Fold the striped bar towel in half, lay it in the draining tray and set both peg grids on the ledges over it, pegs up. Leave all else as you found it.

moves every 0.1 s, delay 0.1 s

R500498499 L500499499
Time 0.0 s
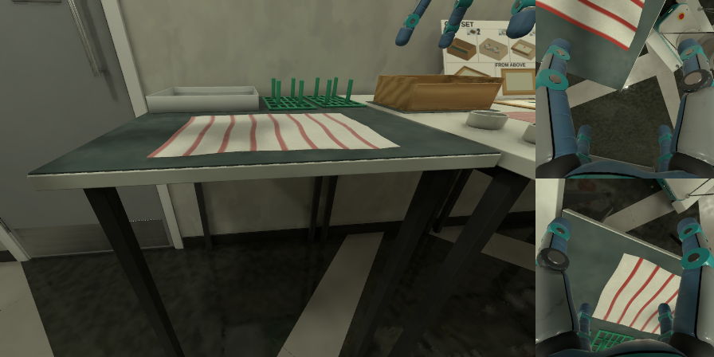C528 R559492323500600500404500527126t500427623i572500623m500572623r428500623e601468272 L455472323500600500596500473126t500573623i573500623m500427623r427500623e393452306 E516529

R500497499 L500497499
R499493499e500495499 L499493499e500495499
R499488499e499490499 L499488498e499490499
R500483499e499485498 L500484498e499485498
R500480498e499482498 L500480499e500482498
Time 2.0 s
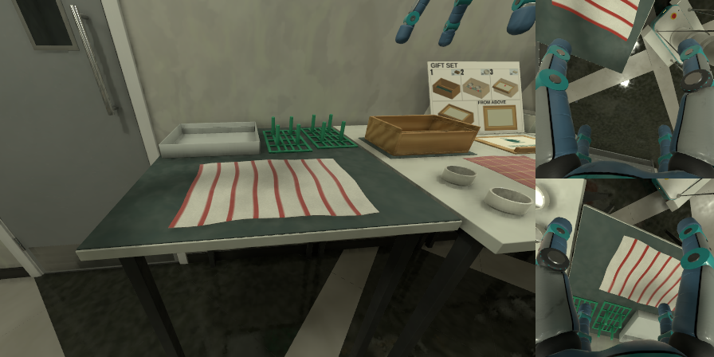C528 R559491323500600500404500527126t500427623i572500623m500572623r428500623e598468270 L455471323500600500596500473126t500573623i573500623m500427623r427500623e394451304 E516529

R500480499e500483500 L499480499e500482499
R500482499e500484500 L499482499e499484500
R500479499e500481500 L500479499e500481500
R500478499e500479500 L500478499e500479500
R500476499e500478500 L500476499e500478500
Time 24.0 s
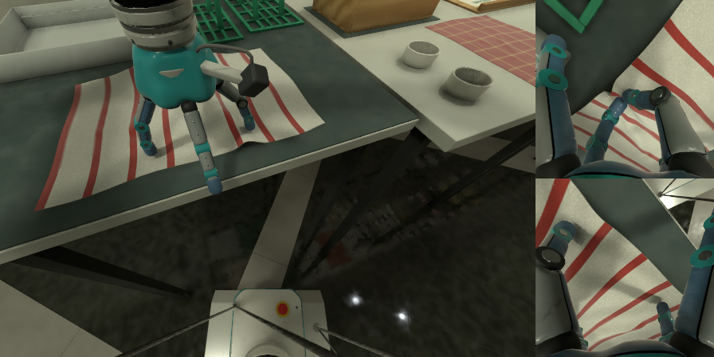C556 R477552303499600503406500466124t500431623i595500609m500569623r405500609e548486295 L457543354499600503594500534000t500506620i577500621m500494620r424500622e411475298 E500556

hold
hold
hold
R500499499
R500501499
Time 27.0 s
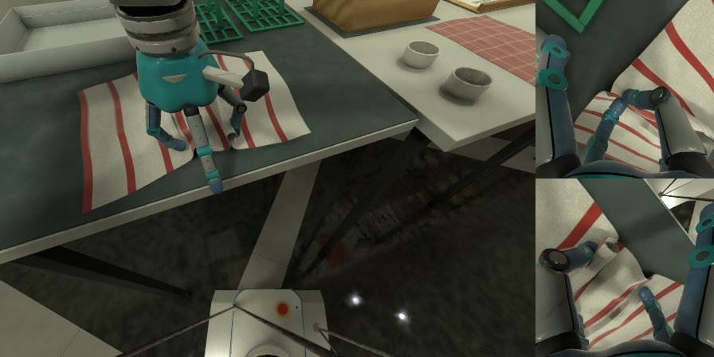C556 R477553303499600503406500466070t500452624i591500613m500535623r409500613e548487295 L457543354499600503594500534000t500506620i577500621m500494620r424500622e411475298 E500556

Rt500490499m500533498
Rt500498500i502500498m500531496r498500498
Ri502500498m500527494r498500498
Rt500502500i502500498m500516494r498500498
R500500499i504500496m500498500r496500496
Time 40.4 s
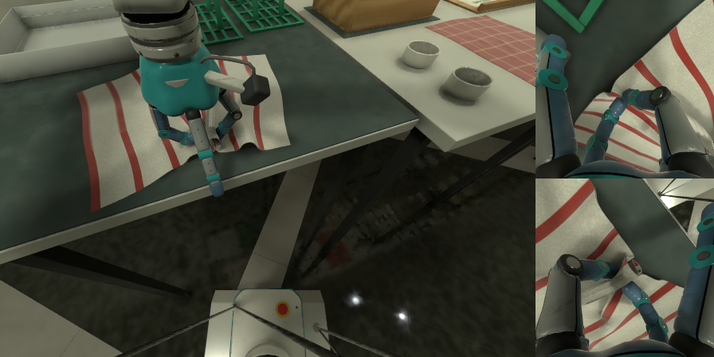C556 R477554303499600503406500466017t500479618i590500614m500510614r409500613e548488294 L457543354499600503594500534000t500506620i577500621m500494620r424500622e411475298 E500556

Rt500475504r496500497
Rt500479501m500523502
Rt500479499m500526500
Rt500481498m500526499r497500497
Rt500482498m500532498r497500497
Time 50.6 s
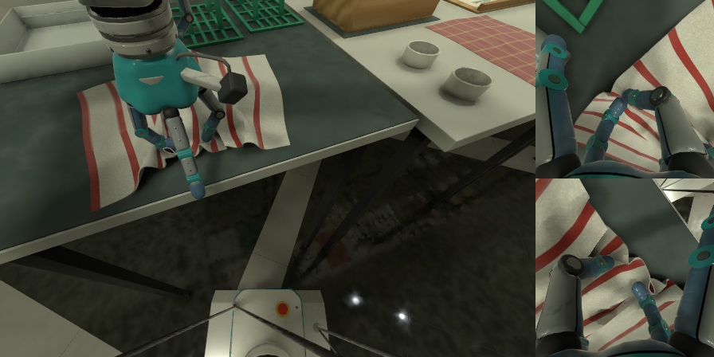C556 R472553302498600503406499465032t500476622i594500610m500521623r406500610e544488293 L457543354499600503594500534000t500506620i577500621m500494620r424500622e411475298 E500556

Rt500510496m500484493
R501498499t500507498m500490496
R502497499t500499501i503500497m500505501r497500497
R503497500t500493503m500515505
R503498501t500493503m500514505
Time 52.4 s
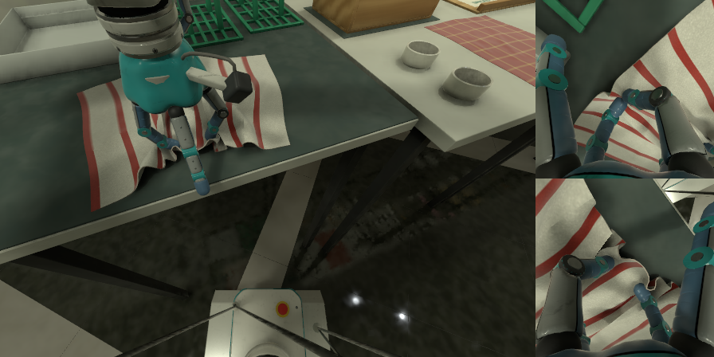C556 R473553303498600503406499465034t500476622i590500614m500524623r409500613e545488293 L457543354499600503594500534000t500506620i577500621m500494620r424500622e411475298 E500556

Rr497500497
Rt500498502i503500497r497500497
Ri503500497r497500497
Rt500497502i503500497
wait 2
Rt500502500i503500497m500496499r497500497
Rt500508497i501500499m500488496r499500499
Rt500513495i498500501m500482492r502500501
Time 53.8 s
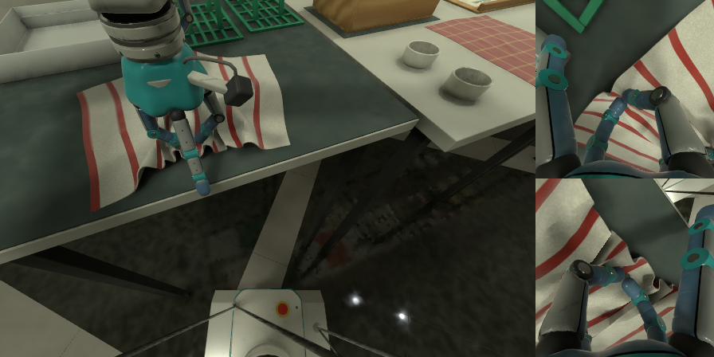C556 R473554303498600503406499465003t500489618i587500616m500506616r413500616e545489293 L457543354499600503594500534000t500506620i577500621m500494620r424500622e411475298 E500556

R501504500t500496503m500502502
Rt500504500i503500498m500491497r497500498
R501503500t500511495i499500500m500481489r501500500
Rt500516491i497500502m500475483r503500502
Rt500517489i495500504m500477482r505500504
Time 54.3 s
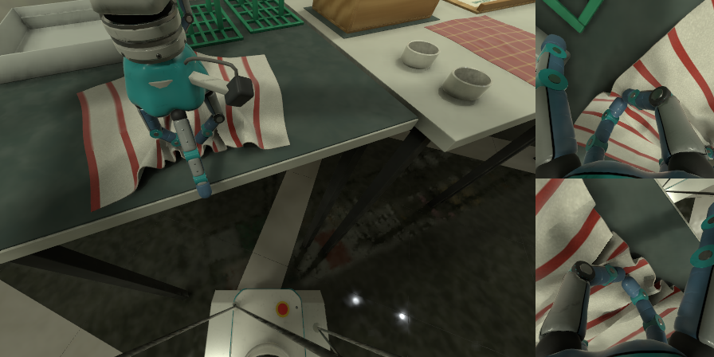C556 R473554303498600503406499465000t500493618i591500613m500502615r409500613e545489293 L457543354499600503594500534000t500506620i577500621m500494620r424500622e411475298 E500556

R498500498i494500504m500482486r506500504
R499499499500500500500t500495504i506500495m500507506r494500495
Rt500505498i504500497m500494498r496500497
Rt500515491i499500500m500481486r501500500
Rt500519488i495500504m500476480r505500504 L500499499
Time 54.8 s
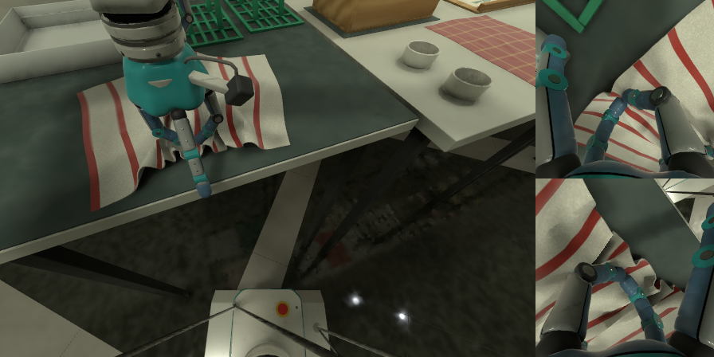C556 R473554303498600503406500465000t500492619i592500612m500501617r408500612e545488293 L457543354499600503594500534000t500506620i577500621m500494620r424500622e411475298 E500556

Rt500520488i495500504r505500504
Rt500494504i507500494m500513507r492500494
Rt500492504i506500495r494500495
R500501499t500495503i507500494m500504505r493500494
R501500500t500496503m500500503
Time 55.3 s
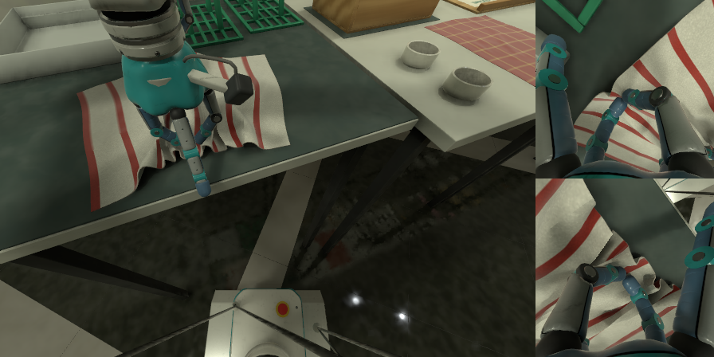C556 R473554303498600503406499465001t500492620i591500613m500506621r408500612e545488293 L457543354499600503594500534000t500506620i577500621m500494620r424500622e411476298 E500556

R501497500 L500498500
R502494500m500498502
R501490500m500496503
R500488499m500494502
R500488499t500502499m500493499
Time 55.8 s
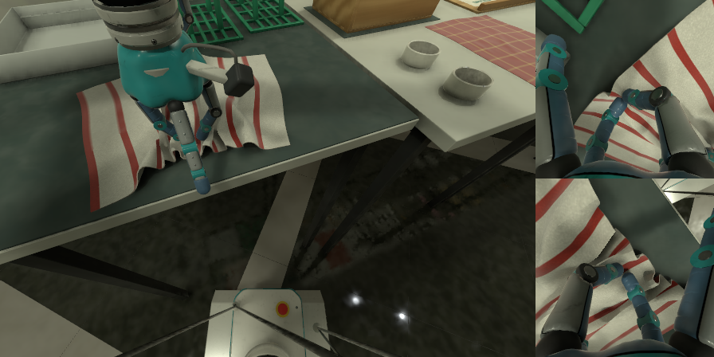C556 R473551303498600503406499465002t500489623i595500610m500504626r405500610e545487293 L457543354499600503594500534000t500506620i577500621m500494620r424500622e411475298 E500556

R501488499t500513493i499500500m500480484r501500500
R501488499t500523485i497500502m500469469r503500502
R500490499t500527480i495500504m500468460r505500504
R500493499t500525481i495500504m500468463r504500503
R500496499t500523482i496500503r503500502
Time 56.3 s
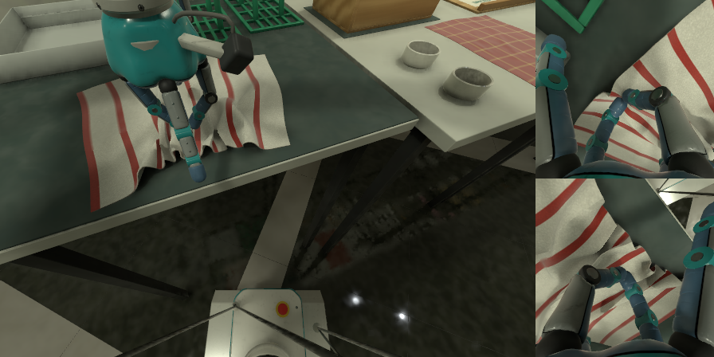C556 R473546303498600503406499465000t500494621i589500615m500501623r412500615e546485295 L457543354499600503594500534000t500506620i577500621m500494620r424500622e411475298 E500556

Rt500521483r502500501
Ri498500501r501500500
Rm500465463
Ri499500501
R500499498501498500500t500519485i497500502r497500498
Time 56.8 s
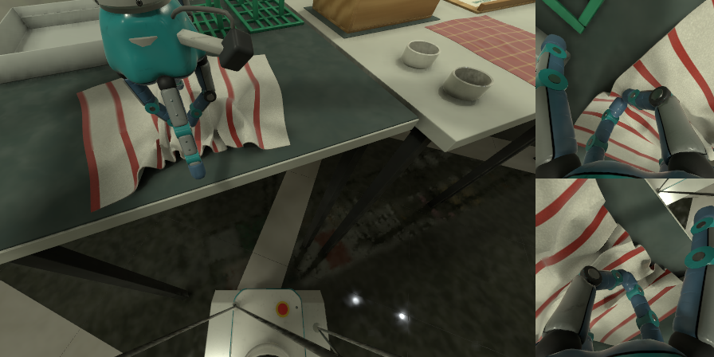C556 R473545303498600503406499465000t500497619i585500617m500502623r419500620e546484295 L457543354499600503594500534000t500506620i577500621m500494620r424500622e411475298 E500556

R500500496501495500500t500517487i495500503m500468468r498500499
R500501495502492500500i498500501r497500498
R501502494502490500500m500467466r496500498
R501503494503489500500t500512492i505500497m500475478r494500496
R501504494503489500500t500502500i509500494m500493493r489500492
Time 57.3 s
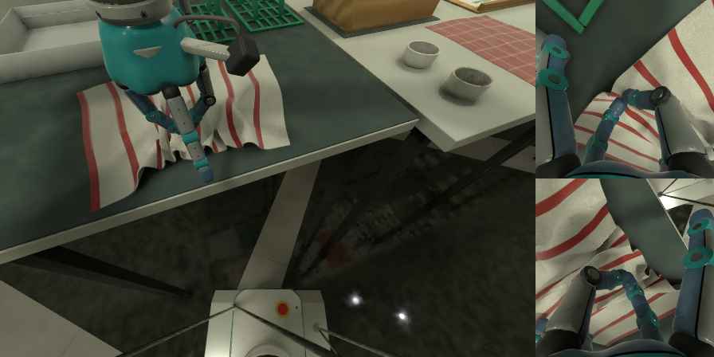C556 R474546301498600506412500453000t500496619i582500619m500502623r417500619e546484295 L457543354499600503594500534000t500506620i577500621m500494620r424500622e411475298 E500556

R501504495502490500500t500496503i512500491m500505499r492500494
R501504495502490500500t500495503m500506500
R501504496502491500500t500496502r496500496
R501505496502492500500i504500497r495500495
R501505497502493500500
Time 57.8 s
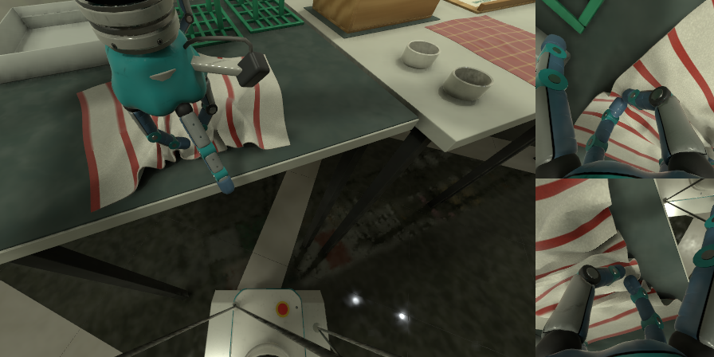C556 R474549299496599509421503438003t500491623i594500610m500508623r408500612e547485295 L457543354499600503594500534000t500506620i577500621m500494620r424500622e411475298 E500556

R500505498502494500500
R500504498501495500500r499500499
R500503498
R500501499500499500500
hold
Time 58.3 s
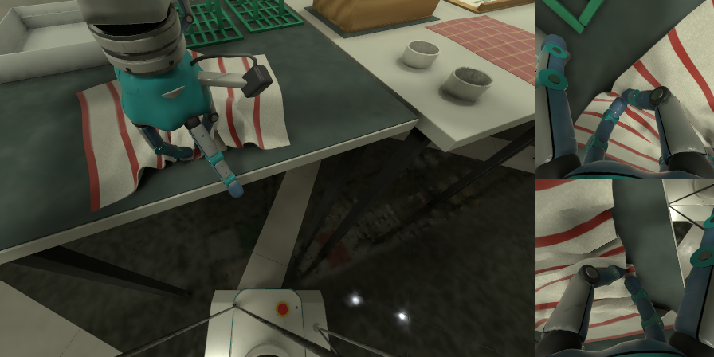C556 R474552298495599511427504432004t500491623i595500610m500509623r404500608e548486295 L457543354499600503594500534000t500506620i577500621m500494620r424500622e411475298 E500556

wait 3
R500500500
hold
R500500499
R500500499
R500501499
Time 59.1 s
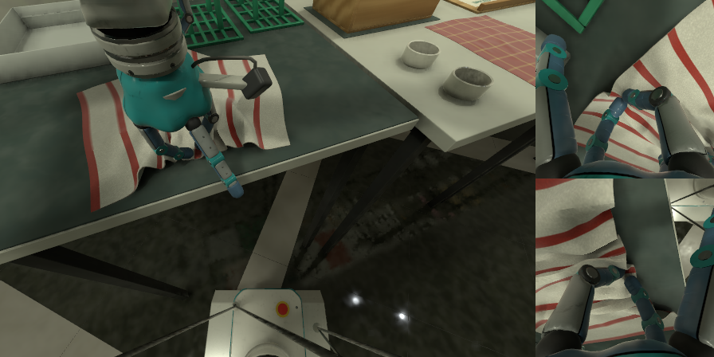C556 R474553299495599511427504432004t500491623i595500610m500509623r404500608e548486295 L457543354499600503594500534000t500506620i577500621m500494620r424500622e411475298 E500556

R500501499
Rm500501501
hold
Rm500502501
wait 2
L500497499
Rt500501500m500503502 L500495498
L499491497501500500500
L499489497
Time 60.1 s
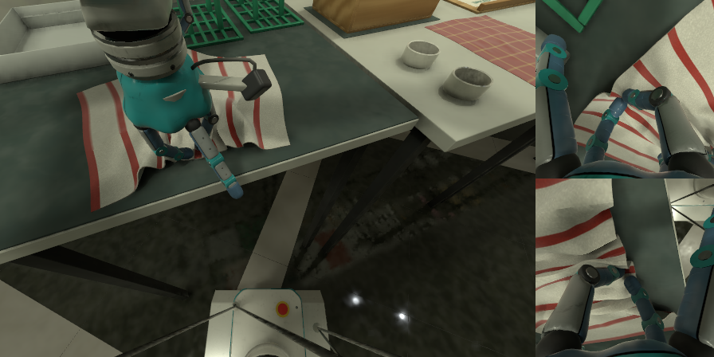C556 R474553299495599511427504432004t500491623i595500610m500508622r404500608e548487295 L457543353499600503594500534000t500506620i577500621m500494620r424500622e410475298 E500556

Rm500503502 L499488497501500501500
L499488496501500501500
Rm500504502 L499488496
R500500499 L499487496501500500500
L500487496502500500500
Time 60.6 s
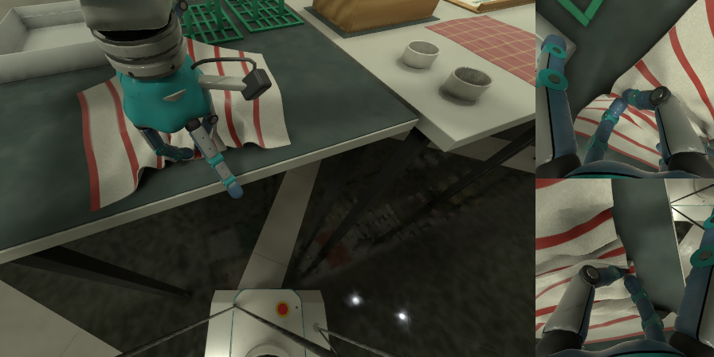C556 R474553299495599511427504432004t500491623i595500610m500508623r404500608e548487295 L456538352498600505594500534000t500506620i577500621m500494620r424500622e407472298 E500556

L500488496502500501500m500525478
L499488496m500525477
Rm500505502 L499489495501500501500
L499489494
L499490494501500500500
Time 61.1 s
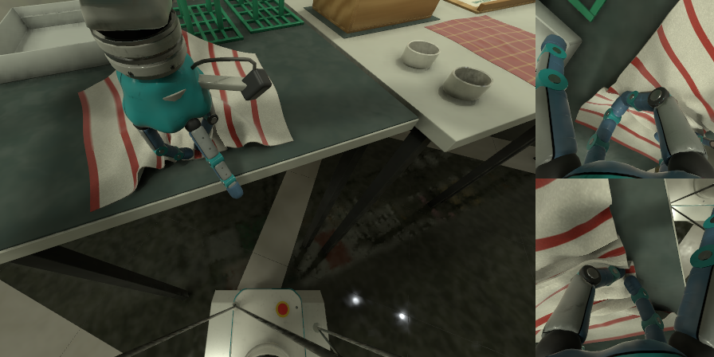C556 R474553299495599511427504432004t500491623i595500610m500508623r404500608e548487295 L456532350497600508594500534000t500503619i577500621m500498618r424500622e405469298 E500556

Rm500505503 L501492495501500500500
L501494497
L500496498501500500500
L500497499
Rm500506503
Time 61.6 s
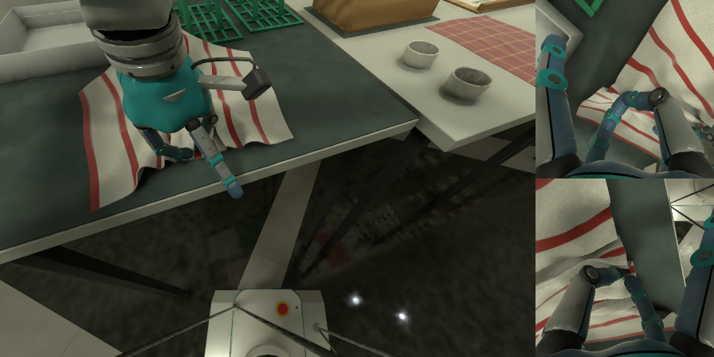C556 R474553299495599511427504432004t500491623i595500610m500508623r404500608e548487295 L456529348497599510594500534000t500503619i577500621m500498618r424500622e403467297 E500556

hold
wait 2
Rm500507503 L500498500
L500498501
L499497502
Rt500499500 L499496503
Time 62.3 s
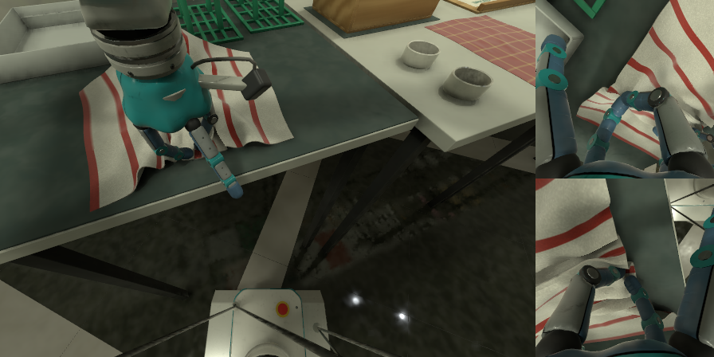C556 R474553299495599511427504432003t500491623i595500610m500508623r404500608e548487295 L456529349497599510594500534000t500503619i577500621m500498618r424500622e403467297 E500556

L499496503
L500495502
Rm500508503 L499495501
L499496501
R500500499
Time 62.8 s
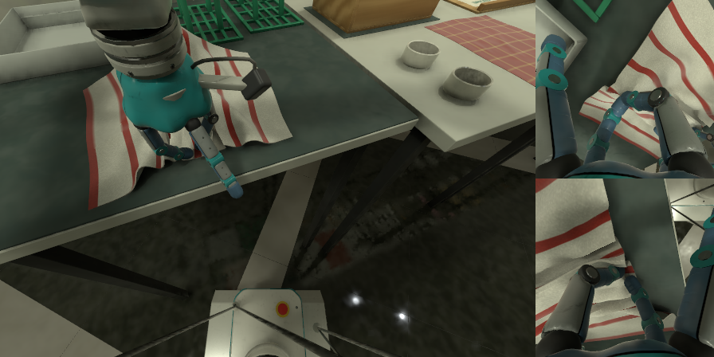C556 R474553299495599511427504432004t500491623i595500610m500509623r404500608e548487295 L456528350497599510594500534000t500503619i577500621m500498618r424500622e403466297 E500556

hold
R500499499 L500498500
hold
Rm500508503
R500498499 L499499499
R500496499 L499501500
R499493499 L499503500
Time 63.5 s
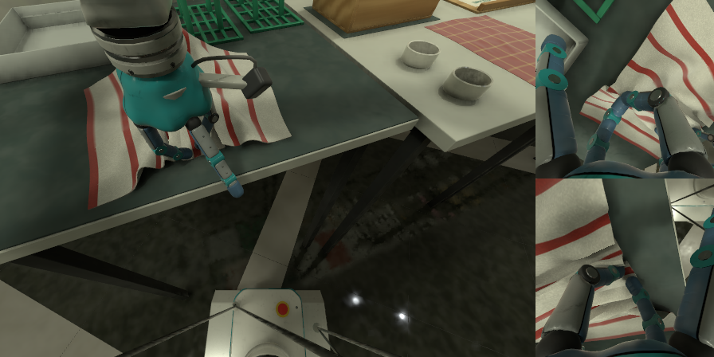C556 R474553299495599511427504432007t500491623i595500610m500512624r404500608e548486295 L455528350497599510594500534000t500503619i577500621m500498618r424500622e404466297 E500556

R498491500501501500500t500498500m500506501 L499504500499500500500
R499490500501503500500m500499499 L499505501
R500489499500504500500t500496500m500499498 L499505502499500500500
R500489501499506500500t500493500m500502498 L499504502
R500490504499509500500t500496500m500500498 L499503502
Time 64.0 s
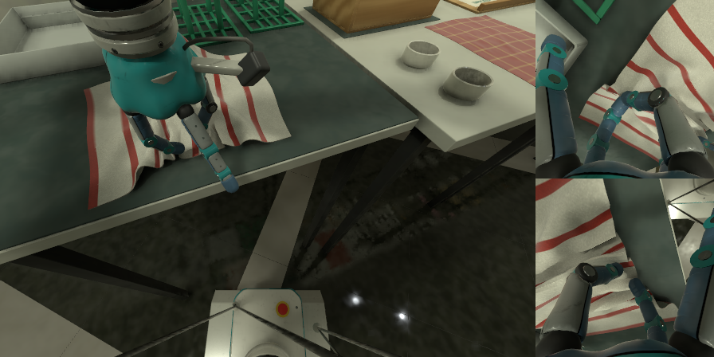C556 R474548299496599511424504435014t500487623i595500610m500515624r404500608e547485295 L455531352497600508594500534000t500503619i577500621m500498618r424500622e405468298 E500556

R500491505499511501500t500489500m500509499 L499503502500500499500
R499493505499512501500t500496500m500503500 L499503501499500499500
R499496505498512501500t500489500m500511500 L499504501
R499498504498511501500t500496500m500504500 L499504501
R499499503499510500500t500491500m500510500 L499503500
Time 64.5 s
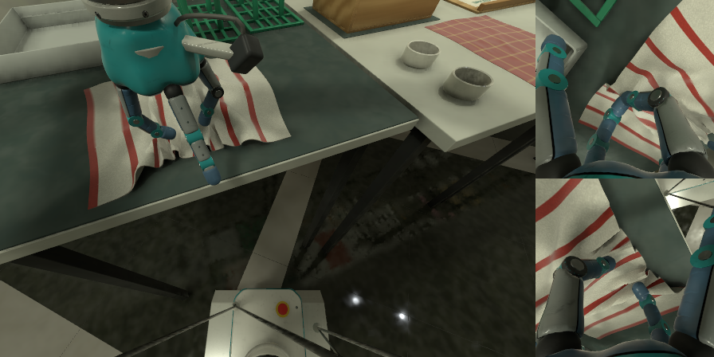C556 R473545302496600509412501452034t500476623i595500610m500523623r404500608e547484295 L454534353498600507594500534000t500503619i577500621m500498618r424500622e406470298 E500556

R498500502499509500500t500497500m500504500 L500502500
R498501501499507500500t500494500m500507500 L501501500
R500502501500505500500 L501501499
hold
R500499500500501500500
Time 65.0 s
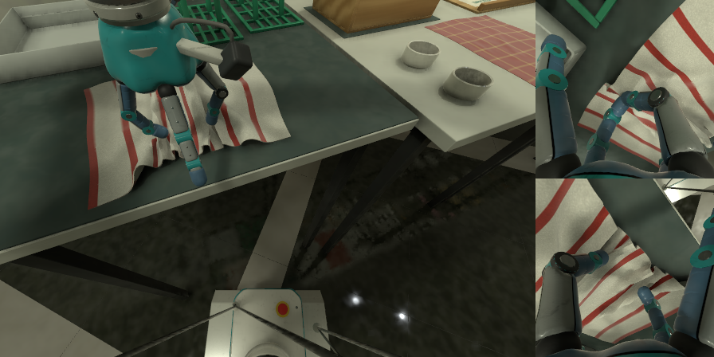C556 R473547303498600508407501464050t500468623i595500610m500532623r404500608e546485294 L455536353497600507594500534000t500503619i577500621m500498618r424500622e406471298 E500556

hold
L500498499499500500500
hold
hold
R500499500500496500500
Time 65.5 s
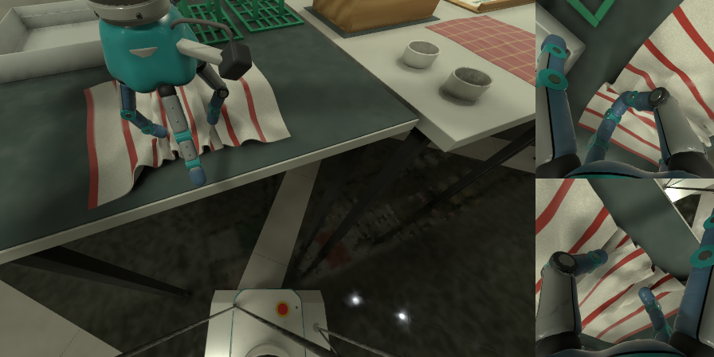C556 R473546303498600508406501465052t500467623i595500610m500533623r404500608e546485294 L454535353497600506594500534000t500503619i577500621m500498618r424500622e407471298 E500556

R499499502500492500500t500501500m500499500 L500498500
R499499505500488499500
R499499506500485498500 L500497499
R498499506500484499500 L500497499
R497499506500484499500 L500497499
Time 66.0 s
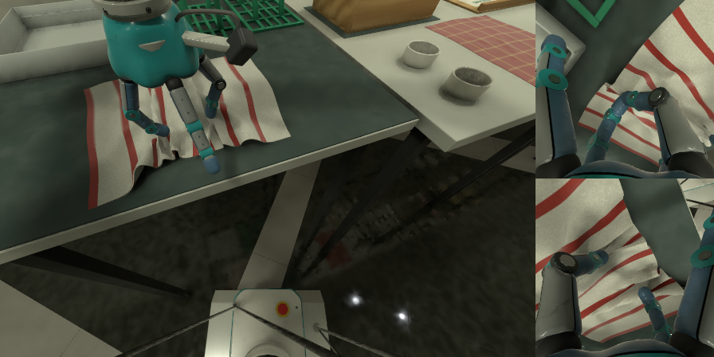C556 R472547306498600507415502447050t500468623i595500610m500532623r404500608e545484294 L455535353497600506594500534000t500503619i577500621m500498618r424500622e407471298 E500556

R497499505500486499500t500504499i500500499m500494499 L500497499
R498498504500489499500t500501500i501500499m500499500 L500496499
R499499503500493499500i502500498 L500496499
R499501502500496500500i502500498 L500496498501500500500
R499504501500497500500i503500497 L500495498
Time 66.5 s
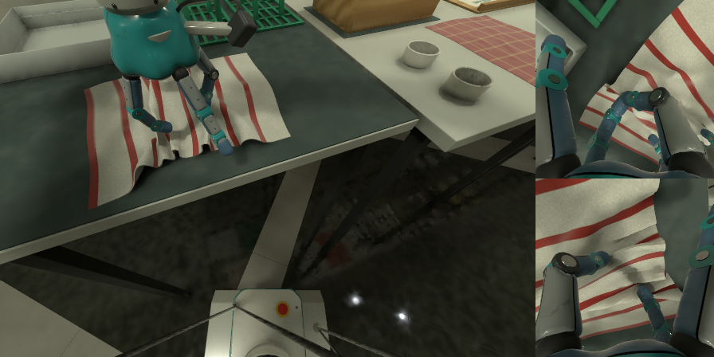C556 R471547309498600506428503431047t500470623i594500611m500530623r404500608e543483294 L455534353497600506594500534000t500503619i577500621m500498618r424500622e407470298 E500556

R499507501 L500495499
R499508501500499500500 L500495499
R500508500501499500500 L500496498501500500500
R500506499 L500496498
R500504498 L500497498
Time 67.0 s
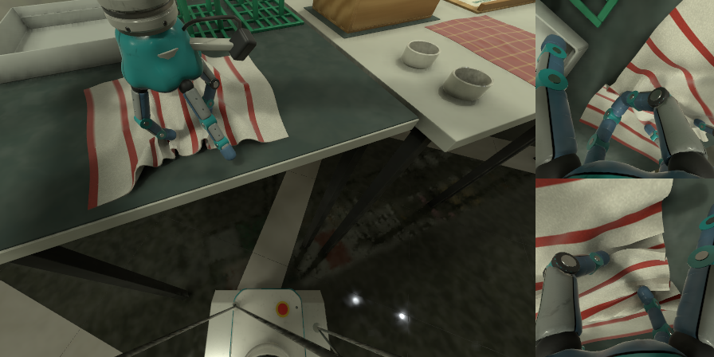C556 R471551309498600507430503429047t500470623i593500611m500530623r404500608e542485293 L455532353498600508594500534000t500503619i577500621m500498618r424500622e406469298 E500556

R500502499
hold
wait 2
R500499499
R500500499
R500501499
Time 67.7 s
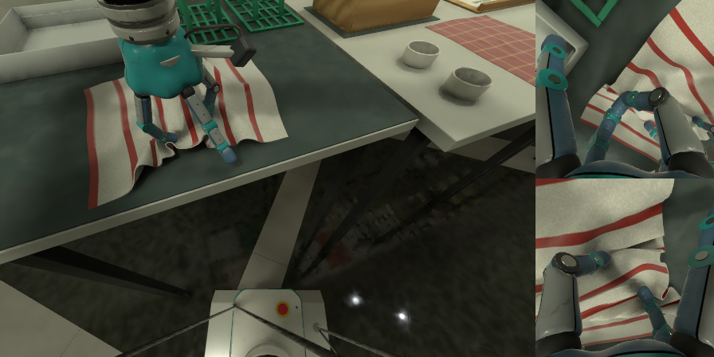C556 R471552309498600507430503429047t500470623i593500611m500530623r404500608e542486293 L455532353497600508594500534000t500503619i577500621m500498618r424500622e405469298 E500556

R500502499
R500502500
hold
Rm500502501
Rm500502502
R501501500m500503502
hold
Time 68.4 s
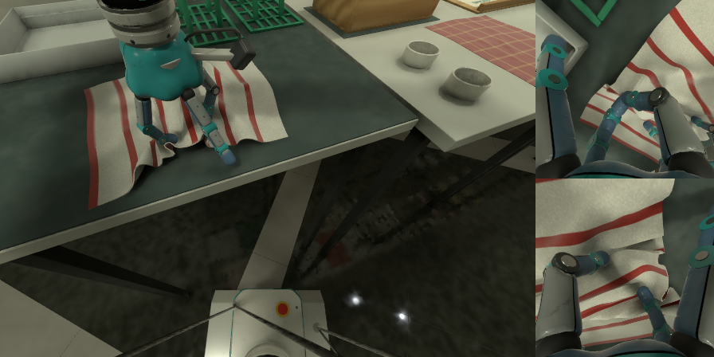C556 R471553309497600507430503429046t500470623i593500611m500529622r404500608e542486293 L455532353497600508594500534000t500503619i577500621m500498618r424500622e405469298 E500556

hold
R501502500500500499500t500504499i503500498m500496500
Rt500513496i501500499m500483495r501500501
R501501500t500522490i498500502m500470486r503500503
Rt500526486i495500504m500464478r505500504
Rt500520489i495500504m500473482r505500504
R500499499t500508498i495500504m500490497r505500504
